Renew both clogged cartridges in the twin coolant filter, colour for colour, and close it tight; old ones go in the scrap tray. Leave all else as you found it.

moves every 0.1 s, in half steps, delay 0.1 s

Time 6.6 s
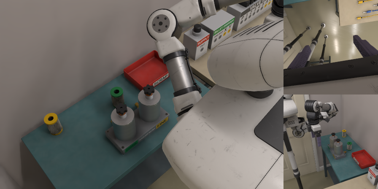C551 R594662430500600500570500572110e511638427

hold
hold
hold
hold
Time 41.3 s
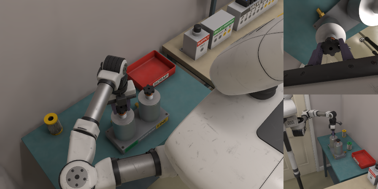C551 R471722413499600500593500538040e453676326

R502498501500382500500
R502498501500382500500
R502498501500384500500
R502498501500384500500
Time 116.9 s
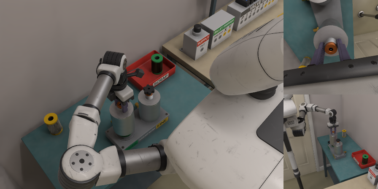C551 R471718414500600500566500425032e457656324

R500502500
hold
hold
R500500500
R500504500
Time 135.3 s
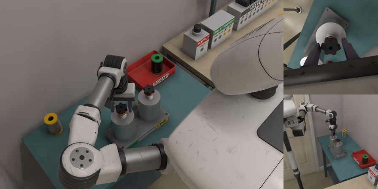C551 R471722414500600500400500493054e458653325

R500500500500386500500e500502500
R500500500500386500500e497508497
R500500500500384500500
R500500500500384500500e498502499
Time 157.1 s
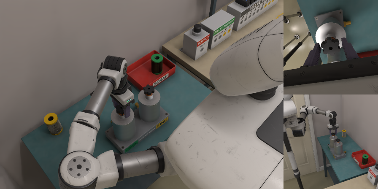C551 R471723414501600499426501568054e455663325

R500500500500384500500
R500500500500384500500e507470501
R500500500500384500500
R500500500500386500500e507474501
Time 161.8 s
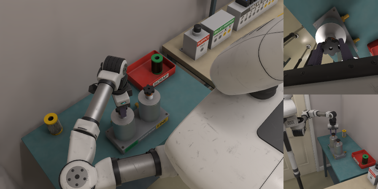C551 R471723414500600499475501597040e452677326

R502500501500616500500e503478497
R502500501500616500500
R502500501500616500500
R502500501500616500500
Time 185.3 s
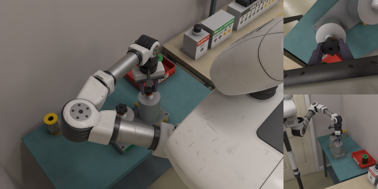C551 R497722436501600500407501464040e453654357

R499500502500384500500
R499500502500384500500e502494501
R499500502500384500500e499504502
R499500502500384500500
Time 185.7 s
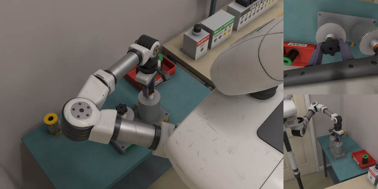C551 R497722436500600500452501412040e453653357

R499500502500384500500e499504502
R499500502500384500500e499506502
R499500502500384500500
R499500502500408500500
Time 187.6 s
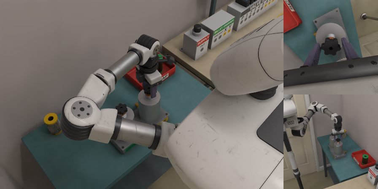C551 R497722436500600501551501414054e453654357

R500500500500616500500
R500498500500616500500
R500500500500616500500
R498502499500616500500e492536504
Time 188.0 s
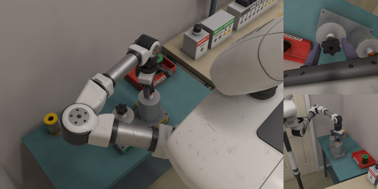C551 R497722436501600500463501407054e451661358

R498500499500614500500
R500500500500614500500
R500500500500616500500
R500502500500616500500
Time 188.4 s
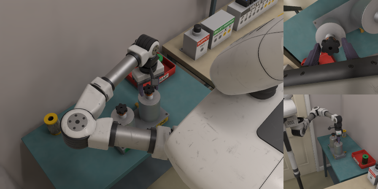C551 R496722436501600500408501462054e449667359

R500500500500616500500e496530505
R500500500500614500500
R500500500500614500500
R500500500500616500500
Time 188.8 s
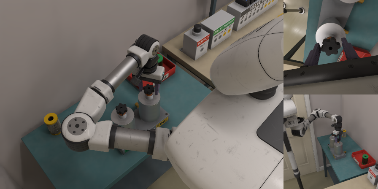C551 R496722436500600500408501540054e449673360

R500500500500616500500
R500500500500616500500e500506503
R500500500500616500500e501488498
R500500500500616500500
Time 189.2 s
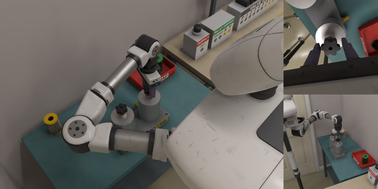C551 R496722436500600500456500590054e448676360

R500500500500614500500
R502500501500614500500
R500500500500616500500e501488498
R500500500500616500500
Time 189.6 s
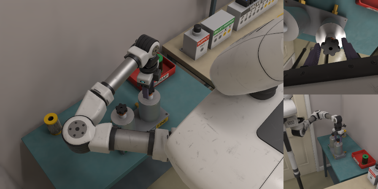C551 R497722436500600500544500590054e448677360

R498500499500616500500
R502500501500608500500
R500500500500570500500
R500500500500528500500
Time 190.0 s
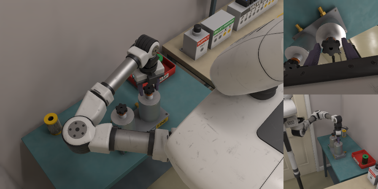C551 R497722436500600500595500532054e448678360

hold
R500502500500500500500
hold
hold
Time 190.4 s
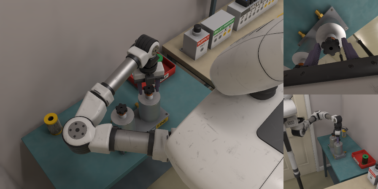C551 R497722436500600500598500520054e448678361

hold
R500500500500500500460
R500500500500500500460
R500500500500500500460
R500500500500500500460
R500500500500500500490
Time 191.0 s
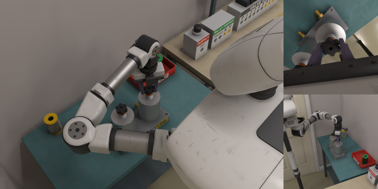C551 R497722436500600500598500520041e448678361

R500500500500500500490
R500500500500476500490
R500500500500434500500
R500498500500398500500
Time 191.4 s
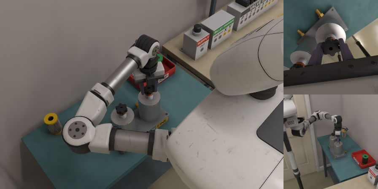C551 R497722436500600500597500524040e448678360

R500498500500386500500
R500498500500384500500
R500498500500384500500
R500498500500384500500
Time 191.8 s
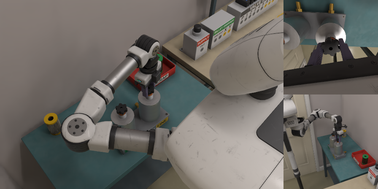C551 R497722436500600500546500589040e449673360

R500498500500386500500
R500498500500386500500
R500498500500384500500
R500498503500384500500
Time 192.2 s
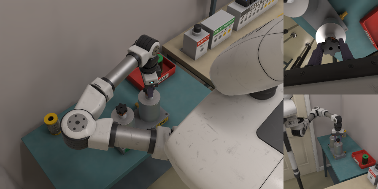C551 R496722436500600500469500595040e449667359

R500498503500384500500
R500498503500384500500
R500496503500384500500
R500496503500384500500
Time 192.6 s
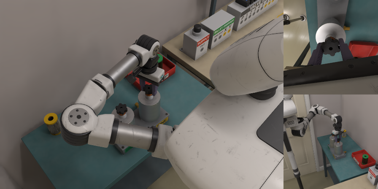C551 R496722436500600500414500552040e451660358

R500496503500384500500
R500496503500384500500e504482498
R500496503500384500500e497502497
R499496502500384500500
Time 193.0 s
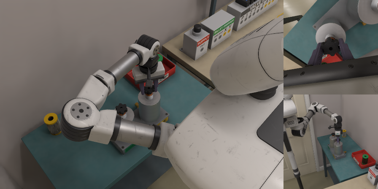C551 R497722436500600500407500464040e453654357

R499496502500386500500e498504499
R499496502500384500500e497508500
R499496502500384500500
R499494502500384500500e500500500
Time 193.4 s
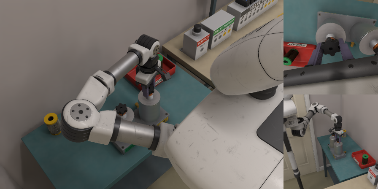C551 R497722436500600500461500408040e452655357

R499494502500384500500e500500497
R499494502500384500500
R499494502500384500500
R499494502500408500500
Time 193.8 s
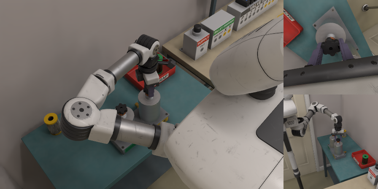C551 R497722436500600500540500408040e453653357

R499494502500452500500
hold
hold
R499494502502500501514
hold
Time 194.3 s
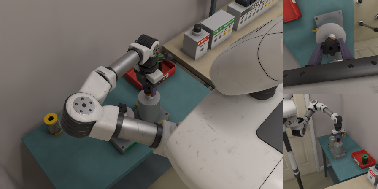C551 R497722436500600500566500425040e455648357

hold
hold
R500502497500508500500e496510499
R500502500500546500500e490524502
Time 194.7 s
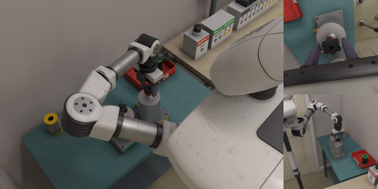C551 R497721436500600501566501425054e455648357

R500500500500586500500
R500500500500610500500
R500500500500614500500
R500500500500616500500e488542505
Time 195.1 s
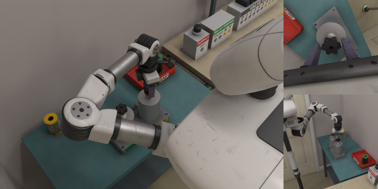C551 R496721436500600501523501403054e453653357

R500500500500616500500
R500500500500616500500
R500500500499616502500
R500500500500616500500
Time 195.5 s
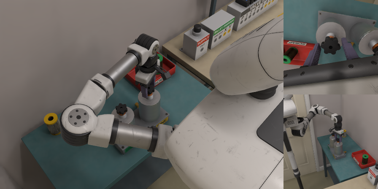C551 R496721436501600500446501416054e451661358

R500500500500614500500
R498500499500614500500e495536506
R500500500500616500500
R500500500500616500500
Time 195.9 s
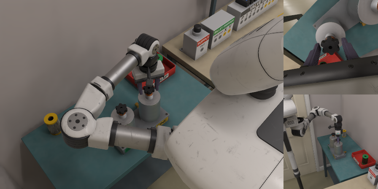C551 R496721436500600500402500481054e449667359

R500500500500616500500
R501500498500614500500
R500500500500614500500
R502500501500616500500
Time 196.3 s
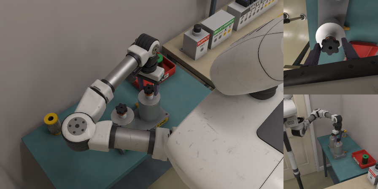C551 R496721436500600499418501558054e449673360

R502500501500616500500e499506502
R500500500500616500500e501488498
R498500499500616500500
R500500500500616500500
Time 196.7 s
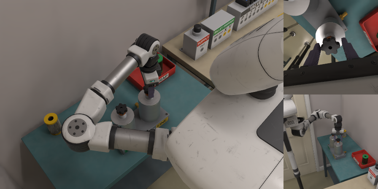C551 R497721436500600500485500599054e449674360

R500500500500614500500
R500500500500614500500e501488498
R500500500500616500500
R500500500500616500500
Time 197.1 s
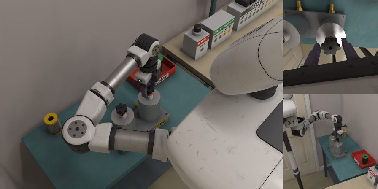C551 R497721436500600500561500579054e448676360

R500502500500608500500
R500504500500570500500
R500504500500530500500
hold
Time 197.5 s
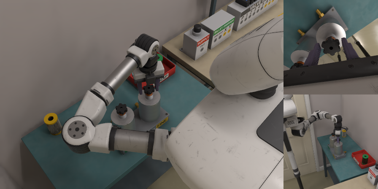C551 R497721436500600500598500522054e448678360

R500502500
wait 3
R500500500500500500460
R500500500500500500460
R500500500500500500460
hold
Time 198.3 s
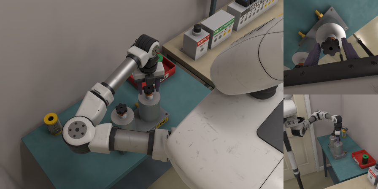C551 R497722436500600500598500519054e448678361

hold
R500500500500500500460
hold
hold
R500500500500476500500
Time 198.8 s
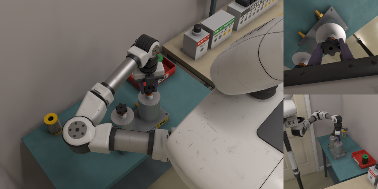C551 R497722436500600500598500519040e448678361

R500500500500432500500
R500500500500398500500
R500498500500386500500
R500498500500386500500
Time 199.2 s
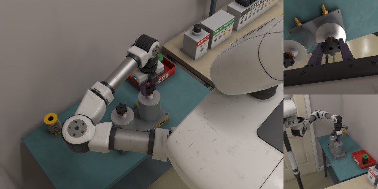C551 R497722436500600500577500564040e448676360

R500498500500384500500
R500498500500384500500
R500498500500384500500
R500498500500384500500
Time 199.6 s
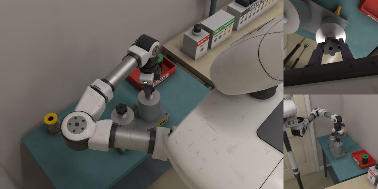C551 R497722436500600500508500600040e449670359

R500498500500384500500
R500498500500384500500
R499498502500384500500
R500498503500384500500
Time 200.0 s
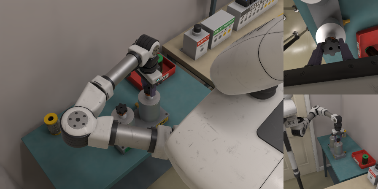C551 R496722436500600500433500575040e450664358

R500498503500384500500
R500496503500386500500
R499496502500386500500
R499496502500384500500e507480498
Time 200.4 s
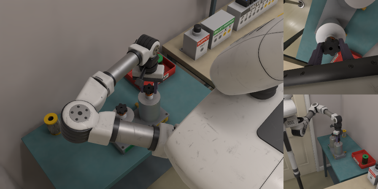C551 R496722436500600500400500504040e452656358

R499496502500384500500e500502500
R499496502500384500500
R499496502500384500500e499504502
R499496502500384500500e497506500
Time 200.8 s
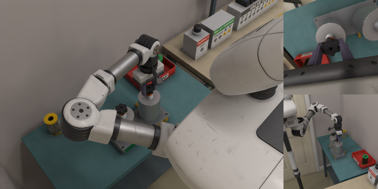C551 R497722436500600500428500431040e453654357

R499496502500384500500
R499496502500384500500e498502499
R499496502500384500500e498502496
R499498502500384500500
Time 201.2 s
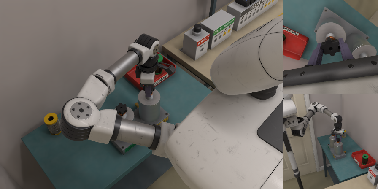C551 R497721436500600500500500400040e453653357

R499498502500384500500
R499498502500410500500
R500500500500452500500
hold
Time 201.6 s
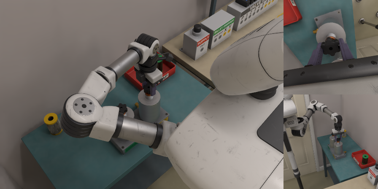C551 R497721436500600500564500423040e455649357

hold
hold
R500494500
R500488500
R498484499e500500497
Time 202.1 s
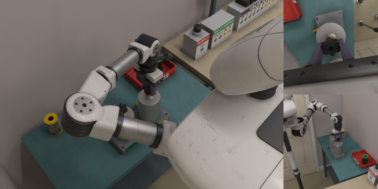C551 R497721436500600500566500425040e455648357

R498482499500502500500
R500476500500514500500
R503466503500526500500
R517454511500536500500e493522520
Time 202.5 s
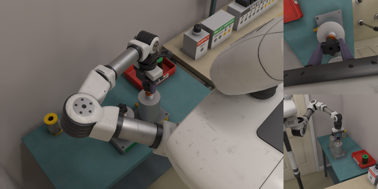C551 R497717436500600500563500423040e455647356

R532450521500540500500e492528540
R556468536500540500500e501518568
R576490550500540500500e514504592
R590506557500540500500e523502607
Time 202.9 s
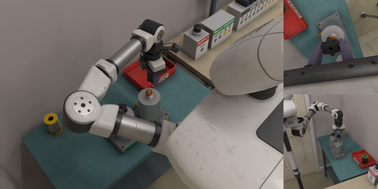C551 R502708440500600501541500409040e454651363

R592510558500540500500e528504607
R590510557500540500500e534506603
R589510556500540500500e539510600
R587514554503540500500
